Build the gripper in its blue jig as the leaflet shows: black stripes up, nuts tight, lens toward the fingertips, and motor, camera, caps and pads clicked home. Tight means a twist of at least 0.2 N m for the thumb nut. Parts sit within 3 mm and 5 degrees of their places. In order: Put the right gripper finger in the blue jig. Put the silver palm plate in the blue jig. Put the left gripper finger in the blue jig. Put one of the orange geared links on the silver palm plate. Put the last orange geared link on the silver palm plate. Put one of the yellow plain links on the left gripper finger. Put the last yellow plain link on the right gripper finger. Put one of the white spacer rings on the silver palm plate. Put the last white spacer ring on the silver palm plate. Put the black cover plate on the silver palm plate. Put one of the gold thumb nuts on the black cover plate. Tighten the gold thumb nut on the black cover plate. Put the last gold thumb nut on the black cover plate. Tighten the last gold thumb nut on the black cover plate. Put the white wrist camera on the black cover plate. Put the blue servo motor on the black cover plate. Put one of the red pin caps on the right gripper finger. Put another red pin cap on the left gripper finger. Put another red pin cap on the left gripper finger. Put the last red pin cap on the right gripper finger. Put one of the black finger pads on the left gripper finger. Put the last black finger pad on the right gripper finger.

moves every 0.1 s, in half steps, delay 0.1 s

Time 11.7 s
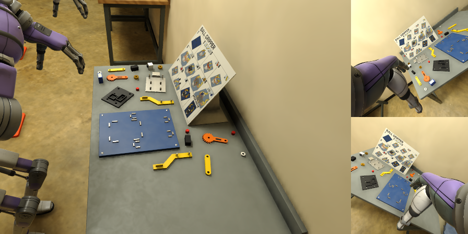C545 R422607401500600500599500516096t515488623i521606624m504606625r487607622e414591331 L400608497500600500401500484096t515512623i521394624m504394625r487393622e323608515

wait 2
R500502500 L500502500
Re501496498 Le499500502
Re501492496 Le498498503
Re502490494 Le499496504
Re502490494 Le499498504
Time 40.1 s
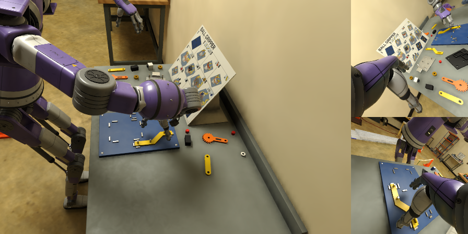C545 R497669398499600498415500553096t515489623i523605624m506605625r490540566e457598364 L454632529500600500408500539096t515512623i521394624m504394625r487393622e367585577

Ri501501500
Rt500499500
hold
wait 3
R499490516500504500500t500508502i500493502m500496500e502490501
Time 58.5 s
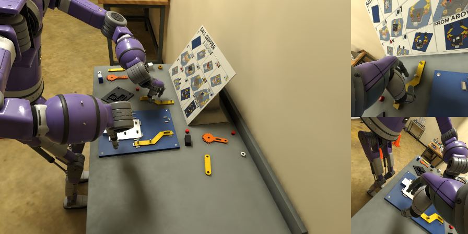C545 R462661379499600496469503595051t515514625i523579626m507580625r490540566e411587329 L494683457500600500444500417016t517475607i517431607m506456574r490460566e443617500

L501522498
L500516500
L500508500e493514500
L499504502e492516502
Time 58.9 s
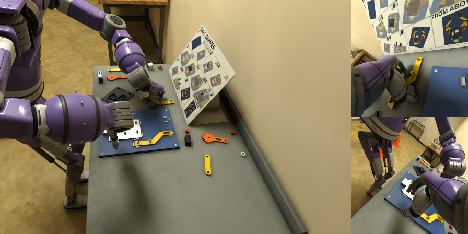C545 R462661379499600496469503595051t515514625i523579626m507580625r490540566e411587329 L494687457500600500444500417016t517475607i517431607m506456574r490460566e441621498

hold
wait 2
Lt500495500i500504501
hold
Li500505501
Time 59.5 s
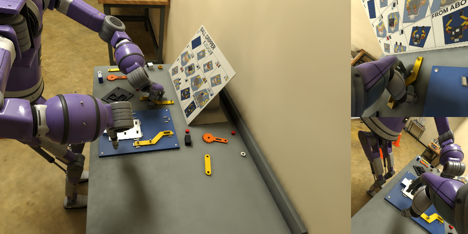C545 R462661379500600496469503595051t515514625i523579626m507580625r490540566e411587329 L494687457500600500444500417015t517474607i517431607m506456574r490460566e441622499

Li500505500
Lt500499500i500505500
Lt500498500i501505500
Li500501500
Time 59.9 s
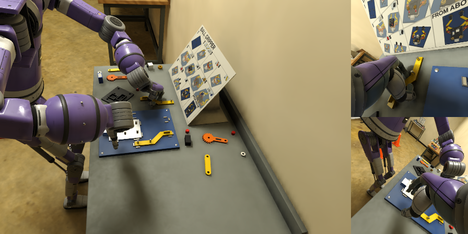C545 R462661379499600496469503595051t515514625i523579626m507580625r490540566e411587329 L494687457500600500444500417008t517470607i518438608m506456574r490460566e441622499

Lt500499498i500503498m500500499
Lt501495497i501506497m500500497r500500497
Lt501493496i502508496
Lm500500497r500500497
L500498500t500492497i501509497m500500497r500500497
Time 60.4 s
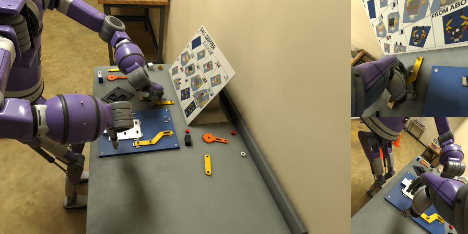C545 R462661379499600496469503595051t515514625i523579626m507580625r490540566e411587329 L494687457500600500444500417007t518469606i518438607m506456572r490460563e441622499

L500496500t500492497i501509496m500500497
L502490501m500500497r500500497
L500484500m500500497r500499497
L500478500
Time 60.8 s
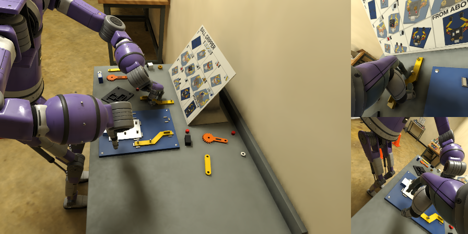C545 R462661379499600496469503595051t515514625i523579626m507580625r490540566e411587329 L494686457500600500444500417006t518469607i518438608m506456568r490460560e441621499

L501474498m500500497r500499497
L501478498
L498488499m500500497r500499498
hold
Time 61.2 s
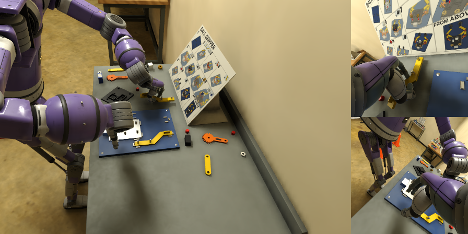C545 R462661379500600496469503595051t515514625i523579626m507580625r490540566e411587329 L494681457500600500444500417006t518469607i518438608m506456564r490458556e442619500

hold
Lm500499499r500499500
Le496508499
L501500498e488526497
Le478540493
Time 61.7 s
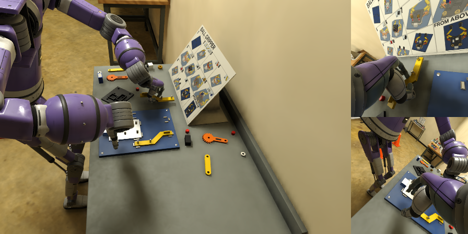C545 R462661379500600496469503595051t515514625i523579626m507580625r490540566e411587329 L494681457500600500444500417007t518469607i518438608m506455563r490457556e442620500

Le475544490
Le473542489
L496496502501506498500
L491486506501518498500
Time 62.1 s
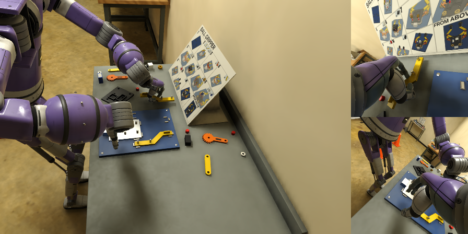C545 R462661379499600496469503595051t515514625i523579626m507580625r490540566e411587329 L494681457500600500443500418007t518469607i518438608m506455562r490457556e436630499

L483484508501534498500
L474488509500550500500
L468492512500566500500
L462494513500576500500e482488601
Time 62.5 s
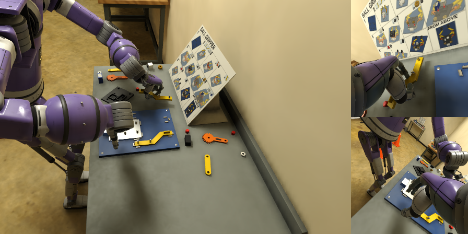C545 R462661379500600497469503595051t515514625i523579626m507580625r490540566e411587329 L490678458501600501421501439007t518469607i518438608m506455562r490457556e434630513

L459494514500582500500e481478603
L461492512499582502500e477472598
L459494511499580502500e476470590
L460492509500582500500e476462583
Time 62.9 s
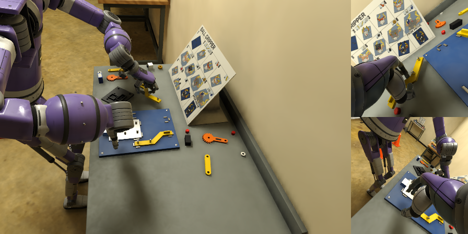C545 R462661379499600497469503595051t515514625i523579626m507580625r490540566e411587329 L481676461502600500400502495007t518469607i518438608m506455562r490457556e429625534

L460494509499582502500e476458575
L462492510497582501500e477450566
L461494512497582501500e484446556
L461494512499584502500e491438545
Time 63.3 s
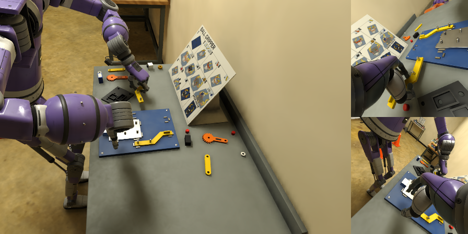C545 R462661379500600497470503595051t515514625i523579626m507580625r490540566e411587329 L473675463502600500412502548007t518469607i518438608m506455562r490457556e425618546

L461496512499580502500e503434531
L464494514499578502500
L466494515498576503500
L469490513499574502500
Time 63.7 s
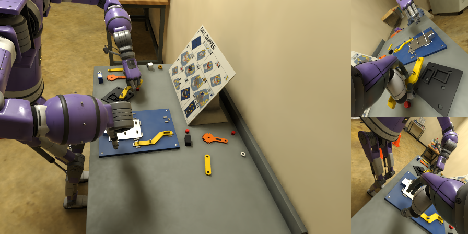C545 R462661379499600496469503595051t515514625i523579626m507580625r490540566e411587329 L463675466501600499457501590007t518469607i518438608m506455562r490457556e425604553

L468492512499574502500
L467492509499574502500
L466494508499578502500e513510480
L468500508501570503500e520508475
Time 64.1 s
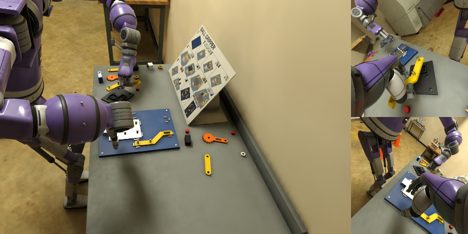C545 R462661379500600496469503595051t515514625i523579626m507580625r490540566e411587329 L456673468500600498512502599007t518469607i518438608m506455562r490457556e427600553

L474506507501558503500e520512475
L482514505501542503500e515514478
L489514502499524502500e508510484
L494510501500510500500
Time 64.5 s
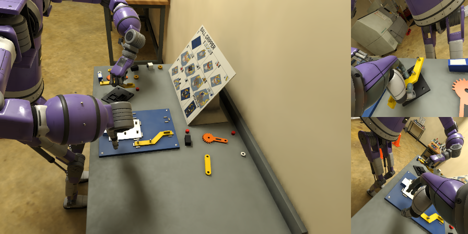C545 R462661379499600496469503595051t515514625i523579626m507580625r490540566e411587329 L450674470499600498554502584007t518469607i518438608m506455562r490457556e430602548

L497504501502502501500
hold
hold
L502498501500500500500
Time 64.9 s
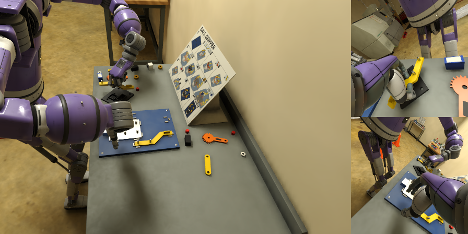C545 R462661379499600496469503595051t515514625i523579626m507580625r490540566e411587329 L449676470498600498557503582007t518469607i518438608m506455562r490457556e431603547

B502496500
B506491500
B510486500
B513480500
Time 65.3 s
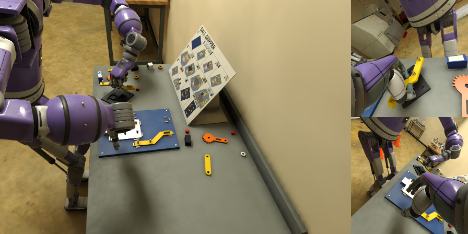C545 R464661376500600496469503595051t515514625i523579626m507580625r490540566e414587326 L452675467498600498557503582007t518469607i518438608m506455562r490457556e434603544

B516475501
B519472501
B521469500
B523466500
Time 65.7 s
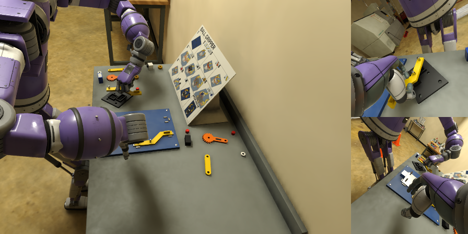C545 R475661366500600496469503595051t515514625i523579626m507580625r490540566e425587316 L462675457498600498557503582007t518469607i518438608m506455562r490457556e444603534

B523465501
B524465501
B523465500
B522467500
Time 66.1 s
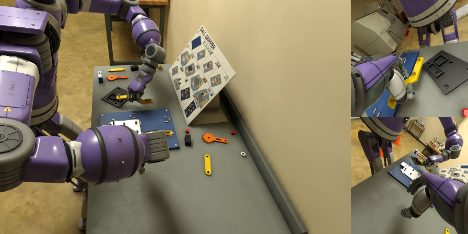C545 R487661355500600496469503595051t515514625i523579626m507580625r490540566e435587306 L474675446498600498557502582007t518469607i518438608m506455562r490457556e454603524

B520470501
B518473501
B515477500
B512482500
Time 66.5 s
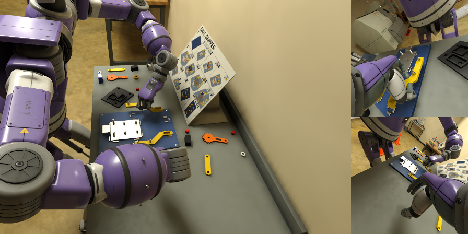C545 R498661344499600497469503595051t515514625i523579626m507580625r490540566e447587295 L485676435498600498557503582007t518469607i518438608m506455562r490457556e465603513

B509487500
B505493500
hold
hold
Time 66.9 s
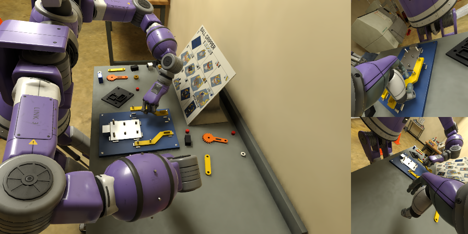C545 R503661340499600497469503595051t515514625i523579626m507580625r490540566e452587290 L489676431498600499557503582007t518469607i518438608m506455562r490457556e471603508

hold
hold
hold
L507512493
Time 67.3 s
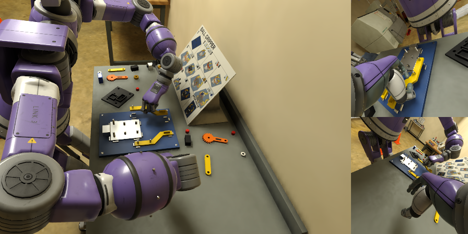C545 R502661340500600496469503595051t515514625i523579626m507580625r490540566e452587290 L489676431498600498557503582007t518469607i518438608m506455562r490457556e471603508

L512524489
L508528491500502500500
L502528494
L498518499
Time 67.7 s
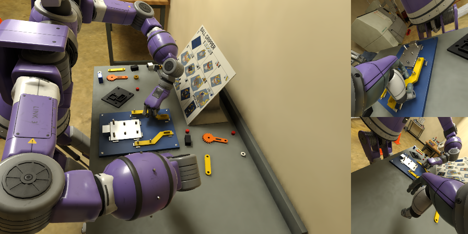C545 R502661340500600496469503595051t515514625i523579626m507580625r490540566e452587290 L491681429498600498558503582007t518469607i518438608m506455562r490457556e472606505

hold
hold
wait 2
L500500500502500501500
L500500500502498504500
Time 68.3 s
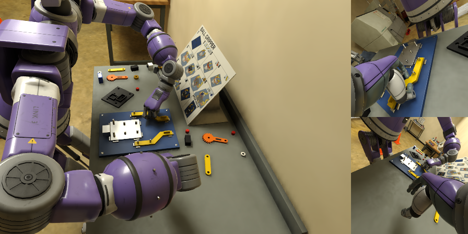C545 R502661340500600496469503595051t515514625i523579626m507580625r490540566e452587290 L491682429498600499558502582007t518469607i518438608m506455562r490457556e472607504

L503502499
L503504499
L500506500
L500506500
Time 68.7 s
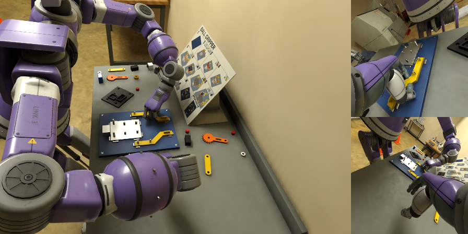C545 R502661340500600496469503595051t515514625i523579626m507580625r490540566e452587290 L491683429496600499557503582007t518469607i518438608m506455562r490457556e472608504

L500506500
L500506500
L500506500
hold
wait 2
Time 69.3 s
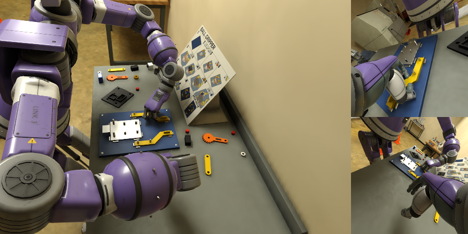C545 R502661340500600496469503595051t515514625i523579626m507580625r490540566e452587290 L491684429496600499557503582007t518469607i518438608m506455562r490457556e472608504

hold
L499502502
L497500501502498501500
L496500502
L498498503501498498500
hold
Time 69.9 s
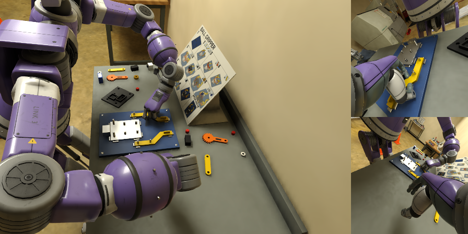C545 R502661340499600496469503595051t515514625i523579626m507580625r490540566e452587290 L490684430496600500556502583007t518469607i518438608m506455562r490457556e472608504

hold
L500500500
L501500498
L502502497499502502500
L503502495499504502500
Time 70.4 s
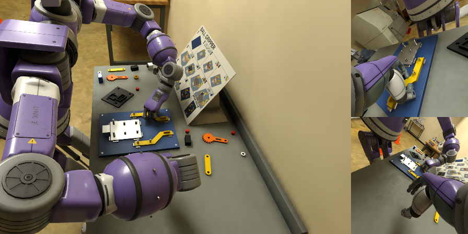C545 R502661340500600496469503595051t515514625i523579626m507580625r490540566e452587290 L490684430496600500556502583007t517469607i518438608m506455562r490457556e472608504

L502502497
hold
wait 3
Lt500496499i501505498
L501500498t499500500i500501500
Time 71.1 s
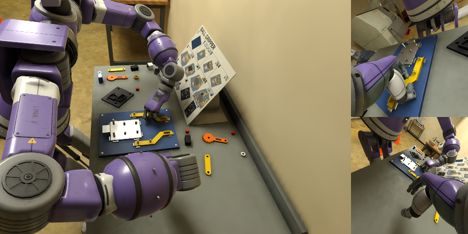C545 R502661340500600496469503595051t515514625i523579626m507580625r490540566e452587290 L491684429496600500557503582007t518469606i518438608m506455562r490457556e472608503

L501498498t500501500i500499500
L501496498t500502500i500498500
Lt500503500i500497500
Lt500503500i500497500
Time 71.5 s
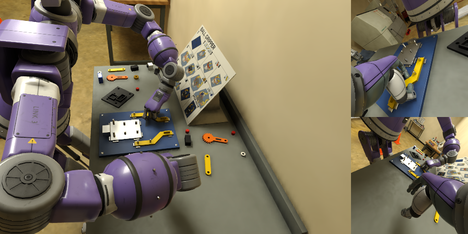C545 R502661340500600496469503595051t515514625i523579626m507580625r490540566e452587290 L491683429496600500557503582009t518471607i518437608m506455562r490457556e472608503

Lt499505500i499494499m500501504r500501504
Lt499503499m500501506r500502506
Li499497500m500500507r500503507
L501498503m500500506r500501505
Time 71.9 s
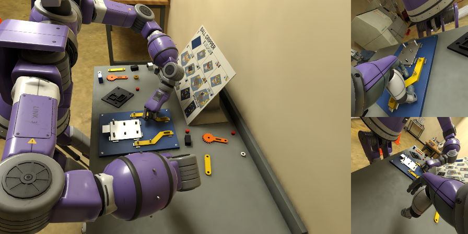C545 R502661340500600496469503595051t515514625i523579626m507580625r490540566e452587290 L491683429496600500557503582016t517475606i517431607m506456567r490459561e472608503

L496484507501498498500m500500506r500500504e498482511
L490468515501494498500e490472525
L479460534500488500500e472470549
L464464557498480499500e447470571
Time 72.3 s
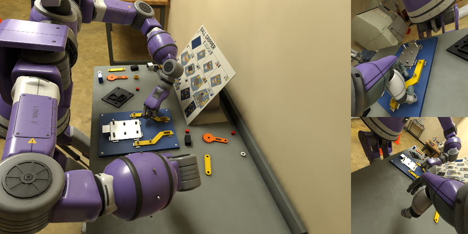C545 R502661340499600496469503595051t515514625i523579626m507580625r490540566e452587290 L489679432497600500554502584017t517475606i517431608m506456574r490459566e469603509

L451474580498474499500
L443484592500472500500
L440496597500470500500
L442502596500470500500e380478566
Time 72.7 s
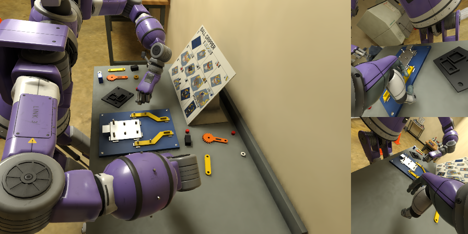C545 R502661340499600497469503595051t515514625i523579626m507580625r490540566e452587290 L478674450498600499537502593017t517475606i517431608m506456574r490459566e447598528

L442504596500470500500
L443502599500470500500
L443502599502470501500
L444502597503470499500
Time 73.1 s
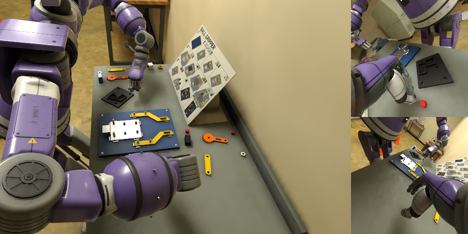C545 R502661340499600497469503595051t515514625i523579626m507580625r490540566e452587290 L467674468499600498516502599017t517475606i517431608m506456574r490459566e425594536

L441502595503470499500
L440502590502470501500
L446506580500474500500
L461512565501480498500e434486487
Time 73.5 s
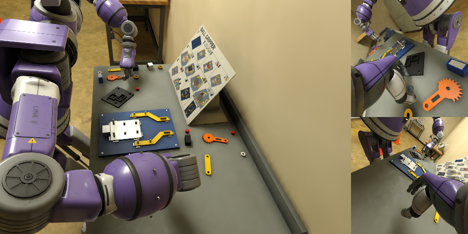C545 R502661340500600497469503595051t515514625i523579626m507580625r490540566e452587290 L453674489500600499493501600017t517475606i517431608m506456574r490459566e398588536

L478518540502486501500
L488522521502492501500
L496516509
hold
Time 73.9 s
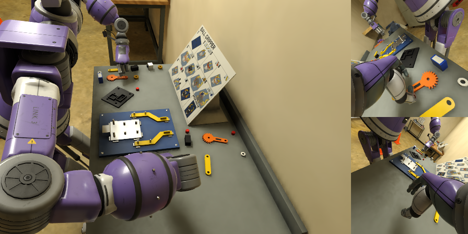C545 R502661340500600496469503595051t515514625i523579626m507580625r490540566e452587290 L447678499500600500482500598017t517475606i517431608m506456574r490459566e389586534

hold
hold
hold
L501514498
L503530499500502500500
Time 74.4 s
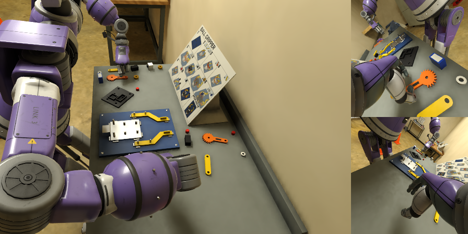C545 R502661340500600496469503595051t515514625i523579626m507580625r490540566e452587290 L447679499500600500482500598017t517475606i517431608m506456574r490459566e390586535

L502532501
L501528503
L501522503
L499516502
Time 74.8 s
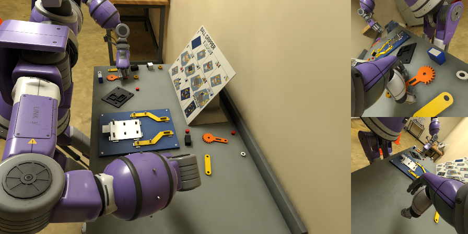C545 R502661340500600496469503595051t515514625i523579626m507580625r490540566e452587290 L448686500500600500483500598017t517475606i517431608m506456574r490459566e395588536

L499508502
hold
hold
Lt500495501i500505500
L500502500
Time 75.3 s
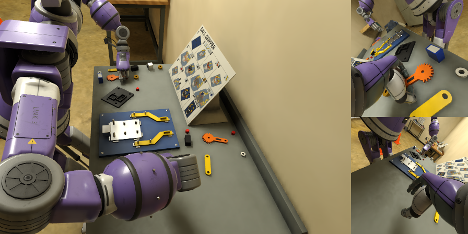C545 R502661340500600496469503595051t515514625i523579626m507580625r490540566e452587290 L448687500500600500483500598016t517475606i517431608m506456574r490459566e395588536

Li500505500
Lt500498500i500505500
Li500505500
Lt500498499i500505500
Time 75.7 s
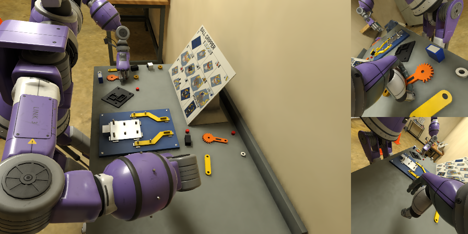C545 R502661340500600496469503595051t515514625i523579626m507580625r490540566e452587290 L448687500500600500483500598008t517470607i518438608m506456574r490459566e395588536

Lt500500499i500501499
Lt501496498i501504498m500500498r500500498
Lt501493496i502507496m500500497r500500497
Lt501492496m500500497
Lt500491496i501510496m500500497r500500497
Lm500500497r500500497
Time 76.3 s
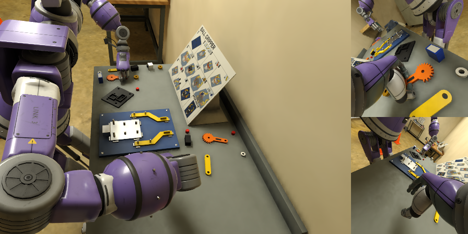C545 R502661340500600496469503595051t515514625i523579626m507580625r490540566e452587290 L448687500500600500483500598007t518469606i519438607m506456571r490459563e395588536

Lm500500497
Lm500500497r500499497
hold
L500500500m500500497r500499497
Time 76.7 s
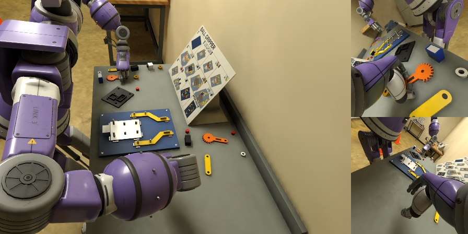C545 R502661340500600496469503595051t515514625i523579626m507580625r490540566e452587290 L447687500500600500483500598007t518469606i518438608m506456568r490459560e395588536

L502496501
L500490500m500500497r500499498
L498482499
L497478501
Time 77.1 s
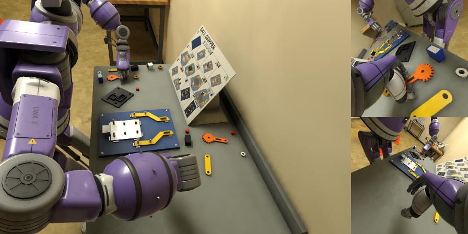C545 R502661340499600496469503595051t515514625i523579626m507580625r490540566e452587290 L448686500500600500483500599007t518469606i518438608m506456564r490458557e395588536

L498476499i502510495m500499499
L500480500
hold
L500498500499500502500
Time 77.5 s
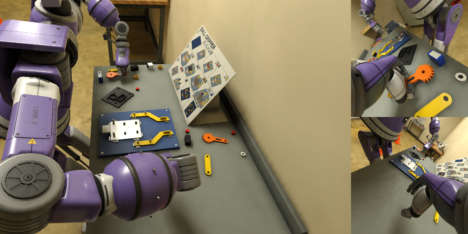C545 R502661340500600496469503595051t515514625i523579626m507580625r490540566e452587290 L447681500500600500483500598007t518469606i518438608m506455563r490457556e391586535

hold
hold
L508488488500502500500
L517476475500506500500
